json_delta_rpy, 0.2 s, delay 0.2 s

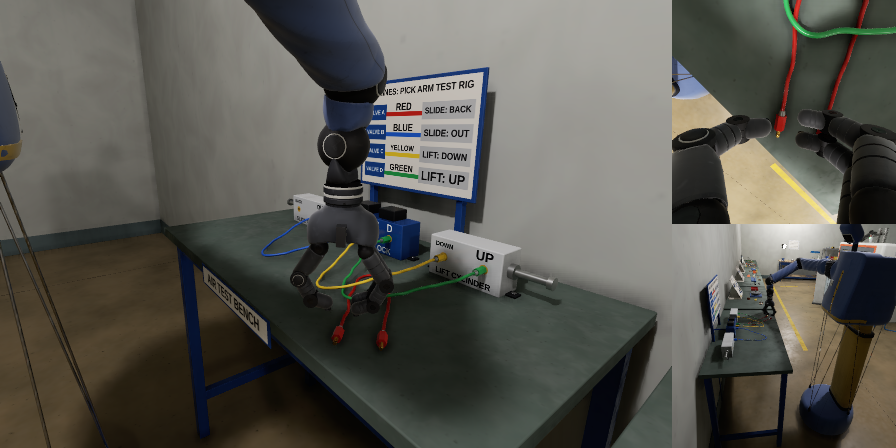R 553 -593 47, 0 1 -100, 74 -67 0, 29, tips 0 -27 158, 15 25 160, -15 25 160. Base. Camera 200 -1026 336, 60 76 -25, 79 -62 0

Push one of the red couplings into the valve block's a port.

{"arm": {"position": {"x": -0.3, "y": -0.4, "z": -2.9}, "grip": 0.20}}
